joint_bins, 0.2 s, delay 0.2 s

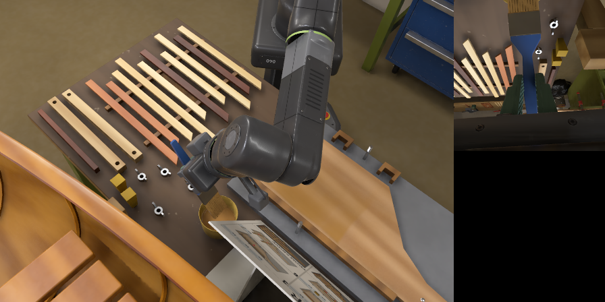R joints 3 57 45 -29 95 -60, 675 -199 186, -29 -47 -83, 86 -52 0, 15. Torso joints 447. Base. Camera 1040 -97 846, -52 -6 -85, -14 99 2

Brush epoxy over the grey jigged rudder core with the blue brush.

127 124 135 128 126 130 0 128 128 128 128
